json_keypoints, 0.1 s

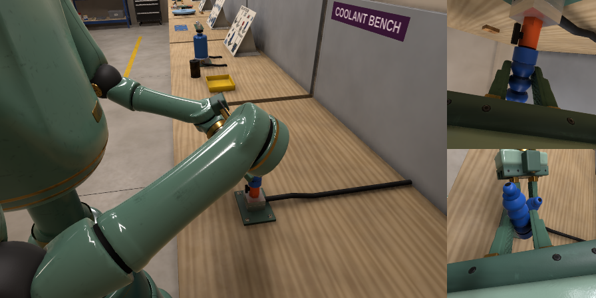R 407 -94 1066, 18 73 -66, 80 28 53, 25. L 453 -26 970, 41 -82 -40, 90 44 0, 31. Base. Camera 272 -537 1388, 17 82 -54, 97 -23 -3
{"right": {"points": [385.1, -181.5, 1144.7, 388.9, -100.0, 1053.8, 424.9, -87.4, 1077.8]}, "left": {"points": [404.2, 72.7, 1017.7, 475.7, -14.7, 969.9, 430.2, -37.2, 970.0]}, "base": [0.0, 0.0, 0.000]}

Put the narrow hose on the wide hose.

{"right": {"points": [397.7, -179.5, 1145.6, 407.7, -87.0, 1069.2, 425.1, -83.5, 1078.4]}, "left": {"points": [403.9, 71.6, 1015.2, 461.3, -22.5, 966.6, 443.2, -31.4, 966.7]}, "base": [0.2, 0.0, 0.000]}
